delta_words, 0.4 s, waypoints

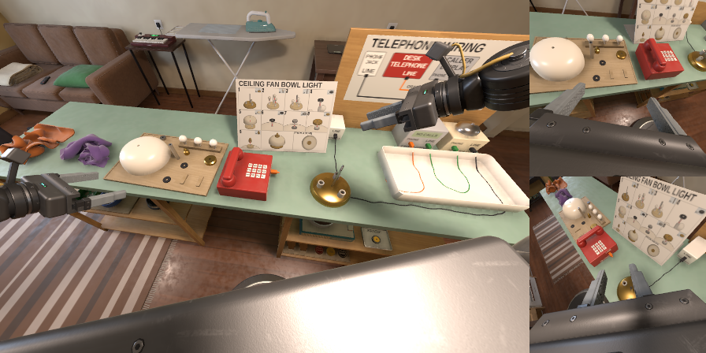R 259 269 369, -60 68 43, 59 1 81, 40. L -418 387 256, 38 64 66, 87 0 -50, 110. Base. Head -11 54. Camera 617, 0 81 59, 100 0 0

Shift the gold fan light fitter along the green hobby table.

R right 55 down 144 near 13 tipaway 3 cw 2 tipleft 3 L left 1 down 1 tipaway 0
